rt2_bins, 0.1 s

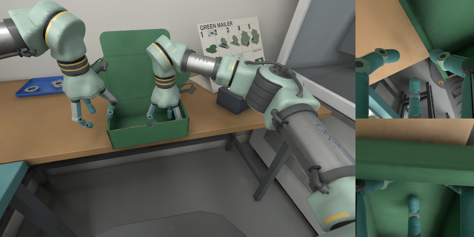R 571 -53 16, 1 0 -100, -93 36 -1, 48, tips 0 -34 146, 25 15 145, -29 14 145. L 537 156 97, 12 1 -99, 5 -100 0, 50, tips 0 33 147, 29 -17 146, -29 -17 146. Base. Camera 109 -14 401, 77 -13 -62, -17 -99 0

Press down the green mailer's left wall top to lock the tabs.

0 128 128 128 128 128 128 159 128 128 128 128 128 128 128 128 128 128 129 125 128 128 128 165 128 128 128 128 128 128 128 128 128 128 128 128
